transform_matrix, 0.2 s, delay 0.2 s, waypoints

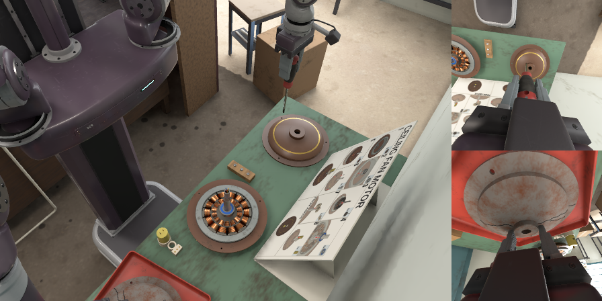R 428 -291 55, 13 51 -85, -97 26 0, 48. L 361 369 271, 0 0 -100, 5 100 0, 33. Base. Camera 676 -288 865, -38 47 -80, 78 63 0
right matrix: -0.221 -0.966 0.133 0.428 -0.820 0.258 0.512 -0.291 -0.529 0.004 -0.849 0.055; gripper: 0.048
left matrix: -0.999 0.055 0.001 0.361 0.055 0.999 -0.002 0.369 -0.001 -0.001 -1.000 0.271; gripper: 0.033
base: 0.000 0.000 0.000

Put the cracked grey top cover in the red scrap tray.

right matrix: -0.217 -0.968 0.129 0.427 -0.820 0.253 0.513 -0.291 -0.529 0.005 -0.848 0.053; gripper: 0.066
left matrix: -0.998 0.056 0.000 0.361 0.056 0.998 0.001 0.369 0.000 0.001 -1.000 0.271; gripper: 0.023
